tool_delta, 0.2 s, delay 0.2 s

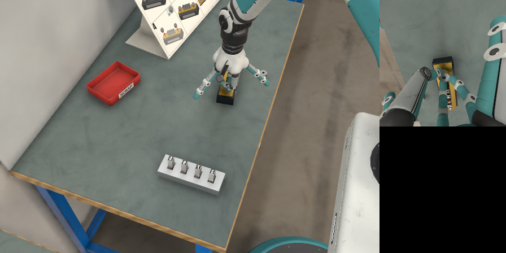R 118 860 820, 0 100 1, -24 -1 97, 21, tips 0 -13 148, 113 -36 129, 12 18 151, -12 17 151, -113 -37 129. Base. Camera 1783, 0 80 61, 100 0 0

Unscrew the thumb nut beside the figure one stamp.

R500501501500501407485t500515492i500499500m497494498r503495498l500500500 B500500500
